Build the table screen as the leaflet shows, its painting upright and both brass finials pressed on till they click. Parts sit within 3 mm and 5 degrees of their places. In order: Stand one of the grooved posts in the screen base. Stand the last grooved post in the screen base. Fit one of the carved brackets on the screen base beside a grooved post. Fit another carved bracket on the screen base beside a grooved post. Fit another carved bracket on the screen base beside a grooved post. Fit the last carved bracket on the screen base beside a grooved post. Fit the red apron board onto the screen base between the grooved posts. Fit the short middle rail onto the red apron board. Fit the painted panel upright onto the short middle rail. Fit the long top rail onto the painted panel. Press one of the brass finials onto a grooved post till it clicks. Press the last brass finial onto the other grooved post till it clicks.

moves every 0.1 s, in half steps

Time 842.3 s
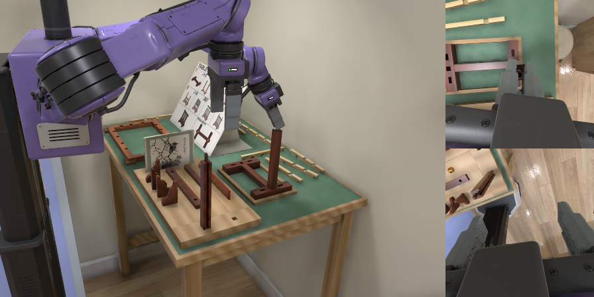C525 R507576443499600501528501404094e458535376 L549609518545589512525501403026e463547568

R499498477 L490484498e497496508
R496498469 L476464491
R496500459 L459458475500498503500
R495500451 L442462455498496507500
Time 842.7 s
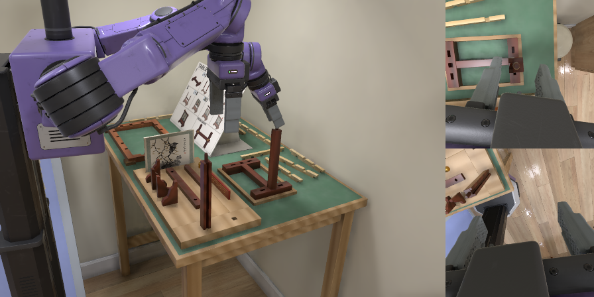C525 R506575438500600501528501404094e457543373 L545604517544589512525500403046e461544569

R495500449 L422480430495492515500e496470474
R496498447 L411492413493488525500e501482459
R496500453 L404502403489486530500e505490448
R496500459 L406506402489484533500e504494441
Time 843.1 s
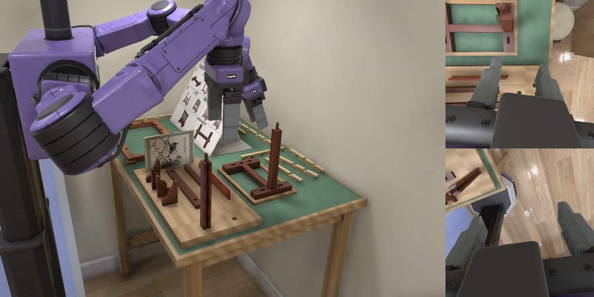C525 R505575429500600501528501404094e456554369 L530602503533594511531500405046e461540563

R496502469 L406506402488484535500e504498441
R497500479 L406506402486484533500e502500442
R498500489 L406508402485484532500e502504448
L404510403487484530500e501506449
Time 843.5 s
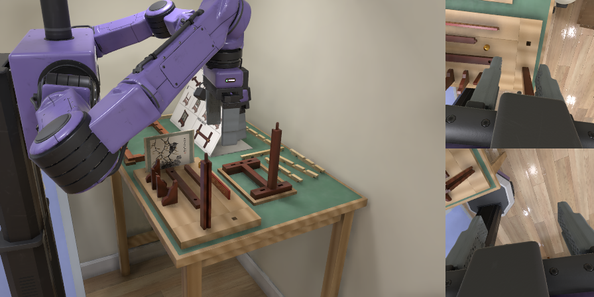C525 R505575424499600501528501404094e455559369 L513603485512599505541500409046e462539553

L411510410489488523500e499504453
L420506421492492515500e496498459
L440504438e495498467
L459500456498498504500
